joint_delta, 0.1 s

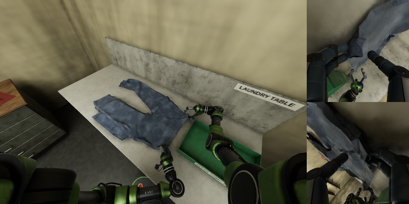R joints 29 35 43 -96 98 -85, 627 -290 45, 5 74 -67, -46 -57 -68, 37, tips 0 -27 145, 12 26 146, -12 27 146. L joints -83 -6 97 -89 -103 -63, 341 -80 44, 81 -2 -59, 50 56 66, 37, tips 0 27 145, 12 -26 147, -12 -27 147. Torso joints 620. Base. Head 0 49. Camera 111 -2 803, 66 0 -75, 0 -100 0

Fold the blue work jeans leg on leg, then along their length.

R508565391491502455499t500500500i500501500m500500500 L456493513499456494499t500500500i500500500m500500500 B500500500 E500500
